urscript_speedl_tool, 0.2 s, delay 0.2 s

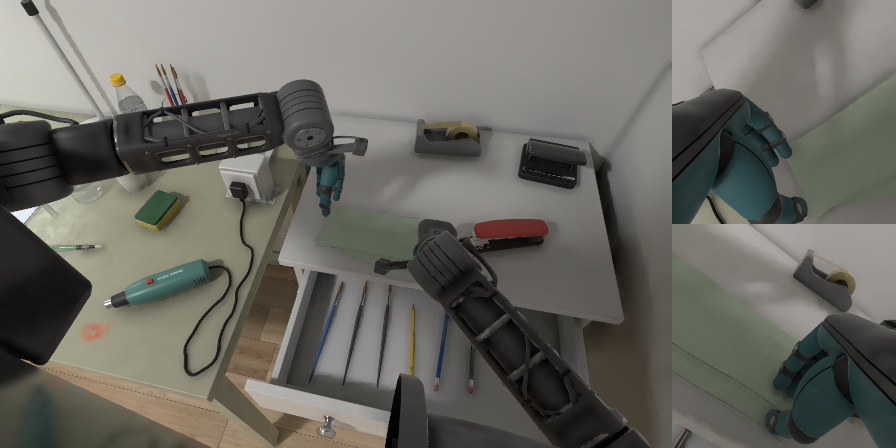R 129 646 388, 1 100 9, 22 -9 97, 20, tips 15 30 124, 21 66 126, 4 65 125, -12 66 122. L -42 570 473, -8 94 -33, -21 -34 -92, 40, tips 15 -19 124, 21 -74 125, 4 -75 125, -12 -75 122. Base. Camera 1523, -4 80 59, 100 5 0

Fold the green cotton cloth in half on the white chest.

speedl(in_tool([-0.004, -0.006, -0.004, -0.07, 0.00, 0.00]), a=5) # right
rq_move(214) # right
set_thumb([0.000, 0.023, 0.000]) # right
set_index([0.000, -0.008, 0.004]) # right
set_middle([0.000, -0.015, 0.005]) # right
set_ring([0.000, 0.001, 0.000]) # right
speedl(in_tool([0.000, 0.000, 0.000, 0.00, 0.00, 0.00]), a=5) # left
rq_move(147) # left
set_thumb([0.000, 0.000, 0.000]) # left
set_index([0.000, 0.000, 0.000]) # left
set_middle([0.000, 0.000, 0.000]) # left
set_ring([0.000, 0.000, 0.000]) # left
set_base([0.000, 0.000, 0.00])
